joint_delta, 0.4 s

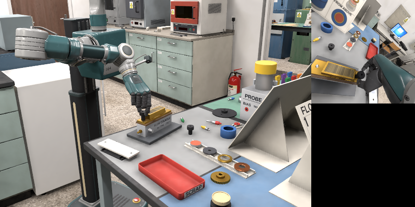R joints 124 62 -124 139 -121 80 -80, 437 -198 114, 1 0 -100, 93 -36 1, 17, tips 15 24 124, 15 69 125, 7 44 69, -10 39 61, -21 40 55. Torso joints 655. Base. Camera 1084 -1032 524, -54 77 -34, 82 57 -2

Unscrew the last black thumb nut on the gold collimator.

R499500499500499500500483t501515497i502485497m500500503r500500502l500500502 B500500500
